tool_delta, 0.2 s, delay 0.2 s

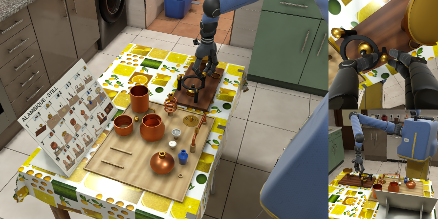R 200 935 1299, 0 100 0, 82 0 58, 28, tips 0 -26 177, 15 24 178, -15 25 178. Base. Camera 1046, 0 67 74, 100 0 0

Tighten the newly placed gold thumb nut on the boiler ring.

R500500500500500500488t500507500i500494500m500493500
